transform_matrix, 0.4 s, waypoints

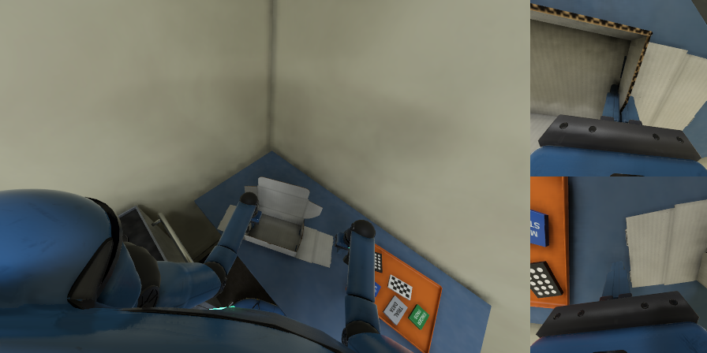R 469 -214 45, 1 5 -100, -2 100 5, 0. L 480 211 15, 1 0 -100, 3 100 0, 7. Base. Camera 100 21 893, 61 19 -77, 30 -95 0
right matrix: -1.000 -0.020 0.009 0.469 -0.020 0.998 0.053 -0.214 -0.010 0.053 -0.999 0.045; gripper: 0.000
left matrix: -1.000 0.026 0.007 0.480 0.026 1.000 0.000 0.211 -0.007 0.000 -1.000 0.015; gripper: 0.007
base: 0.000 0.000 0.000

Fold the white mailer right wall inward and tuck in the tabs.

right matrix: -1.000 0.026 0.005 0.471 0.026 0.998 0.052 -0.205 -0.003 0.052 -0.999 0.014
left matrix: -1.000 0.026 0.000 0.477 0.026 1.000 -0.003 0.212 0.000 -0.003 -1.000 0.003; gripper: 0.000
